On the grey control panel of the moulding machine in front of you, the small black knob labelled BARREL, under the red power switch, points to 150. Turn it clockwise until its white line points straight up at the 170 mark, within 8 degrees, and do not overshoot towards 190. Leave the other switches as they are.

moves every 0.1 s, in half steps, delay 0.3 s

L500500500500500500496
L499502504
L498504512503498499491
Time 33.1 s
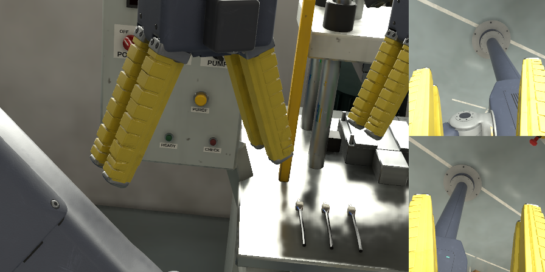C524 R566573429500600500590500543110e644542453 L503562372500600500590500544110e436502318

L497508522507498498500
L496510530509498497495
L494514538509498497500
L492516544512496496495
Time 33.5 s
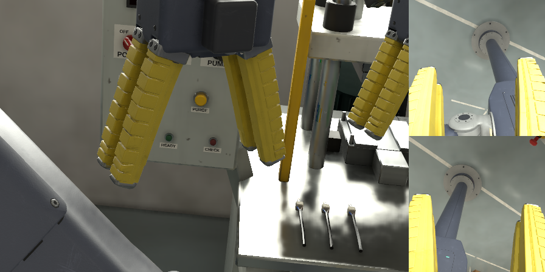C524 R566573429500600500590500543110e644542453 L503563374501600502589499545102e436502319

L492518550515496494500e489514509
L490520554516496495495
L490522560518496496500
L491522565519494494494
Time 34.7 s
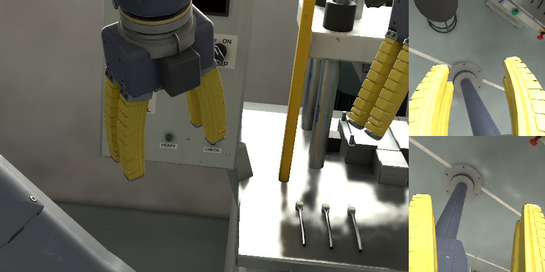C524 R566573429500600500590500543110e644542453 L497577414511592539583470548074e428515331

L483534595528492491500
L487532597528492491494e491544539
L486532599528492491500e494546542
L487532601530492491494
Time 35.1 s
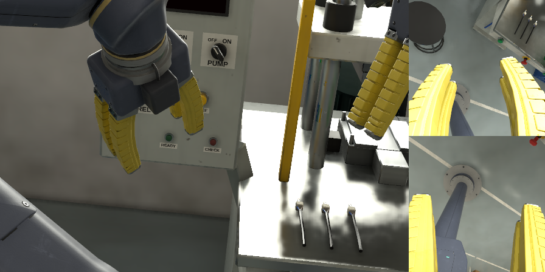C524 R566573429500600500590500543110e644542453 L493584434514582556577456546065e425524338

L485532601530492491500
L483530600530492491494
L480532599528492491500
L480532599528492491494
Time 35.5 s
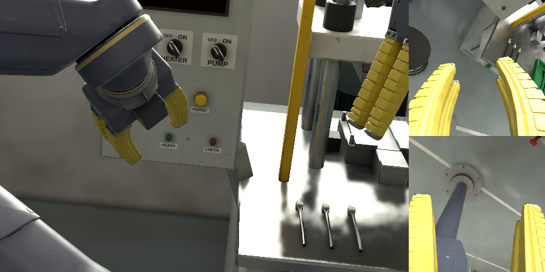C524 R566573429500600500590500543110e644542453 L490591455515568572572443540055e424535348

L482532597528492491500
L483530594528492491494
L485526583526494492500
L488520568523494493500e511574531
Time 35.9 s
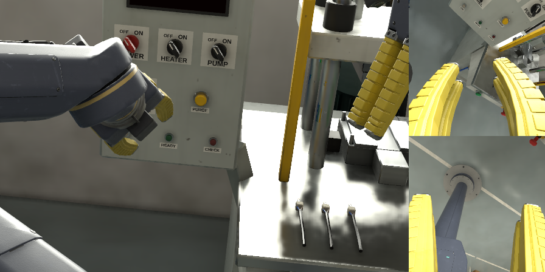C524 R566573429500600500590500543110e644542453 L485598477515552584566431531046e423551359

L491516558521494494500e512582527
L495514553516496495500e514620522
L494514549515496494500e522652516
L492514544514496496500e535664514
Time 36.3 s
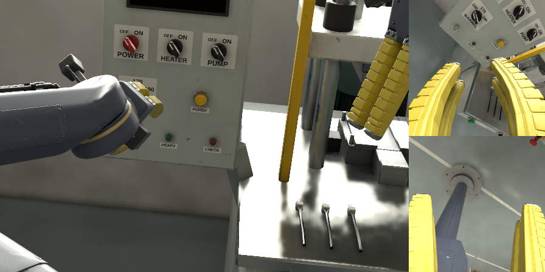C524 R566573429500600500590500543110e644542453 L483604493513536592560423521041e426568368

L490514543516494497500e552666513
L487516546516494495500e575664517
L485520550516494495500e590650522
L484522554517494493500e593618525
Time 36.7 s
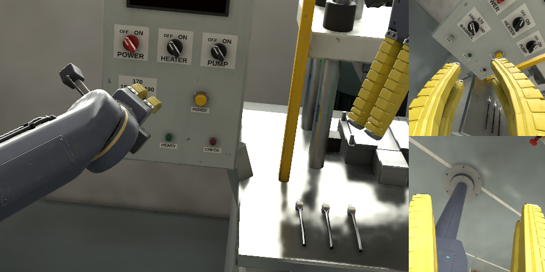C524 R566573429500600500590500543110e644542453 L482606504513527595558420515041e431596372

L485524556519492494500e582582525
L486522554518492496500e570552525
L489518551516494495500e561534527
L491514546515496494500e559528526
